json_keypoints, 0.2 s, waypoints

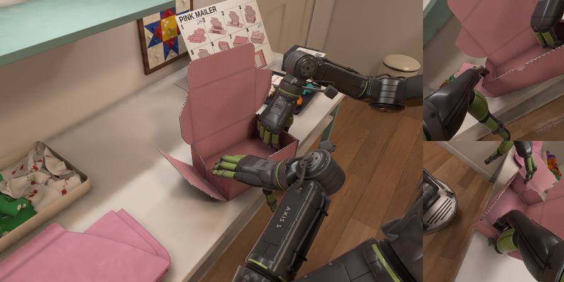R 425 -109 33, -2 -22 -97, 10 97 -22, 6, tips 14 37 124, 20 59 125, 4 57 124, -13 55 122, -28 56 109. L 386 109 51, 25 1 -97, -97 -2 -25, 96, tips 15 31 112, 21 -123 112, 4 -125 113, -13 -125 109, -29 -119 90. Base. Camera 135 528 596, 50 -58 -64, -76 -65 0
{"right": {"points": [427.5, -82.4, 150.3, 424.2, -121.6, 36.2, 426.6, -96.5, 30.4], "thumb": [14.4, 36.9, 123.7], "index": [20.3, 58.6, 124.8], "middle": [3.7, 57.1, 124.3], "ring": [-12.8, 54.7, 121.9], "little": [-27.7, 55.8, 109.2]}, "left": {"points": [355.5, 107.9, 167.2, 329.6, 107.8, 36.5, 441.8, 110.2, 65.7], "thumb": [15.3, 30.6, 112.1], "index": [20.9, -123.4, 112.0], "middle": [3.9, -125.3, 113.2], "ring": [-12.8, -125.1, 109.5], "little": [-28.8, -119.3, 90.2]}, "base": [0.0, 0.0, 0.000]}

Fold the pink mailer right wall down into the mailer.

{"right": {"points": [427.2, -88.3, 150.3, 423.9, -119.4, 34.0, 425.9, -99.4, 30.4], "thumb": [14.4, 39.5, 123.2], "index": [20.3, 57.1, 124.8], "middle": [3.7, 56.1, 124.3], "ring": [-12.7, 53.6, 121.7], "little": [-27.6, 55.8, 109.2]}, "left": {"points": [356.7, 108.2, 165.7, 329.3, 107.9, 35.3, 441.8, 110.4, 63.2], "thumb": [15.4, 30.7, 112.0], "index": [20.8, -123.5, 112.0], "middle": [3.7, -122.2, 115.0], "ring": [-12.8, -125.2, 109.4], "little": [-29.0, -120.2, 89.1]}, "base": [0.1, 0.0, 0.000]}
